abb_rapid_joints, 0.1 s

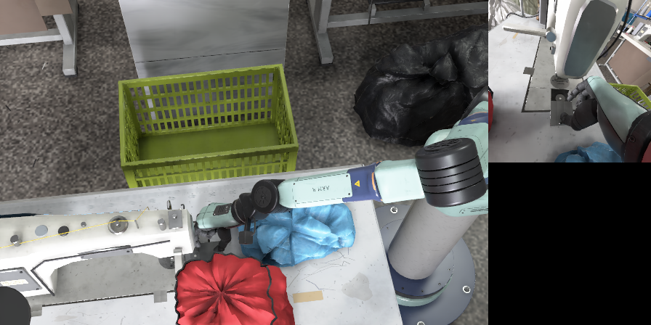R joints -44 56 -45 94 -71 -15 136, 677 139 17, 21 27 -94, 91 -41 9, 17, tips 15 25 124, 15 71 125, 6 43 74, -10 40 66, -21 39 60. Camera 645 670 1338, -5 -49 -87, -99 11 -1
MoveAbsJ [-44.3,56.2,-45.3,93.8,-71.2,-14.8,135.7], vmax, fine, tool0;
g_MoveTo 16.8;
Set_thumb [15.1,25.2,123.9];
Set_index [15.0,70.7,125.2];
Set_middle [6.1,43.4,74.2];
Set_ring [-10.2,40.3,65.7];
Set_little [-21.1,39.1,59.6];

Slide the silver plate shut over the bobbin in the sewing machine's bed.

MoveAbsJ [-42.0,55.0,-40.0,92.5,-74.7,-6.5,143.7], vmax, fine, tool0;
g_MoveTo 20.1;
Set_thumb [14.3,22.3,124.8];
Set_index [14.7,70.7,125.2];
Set_middle [5.7,43.3,73.5];
Set_ring [-10.2,40.3,65.6];
Set_little [-21.5,39.1,59.7];
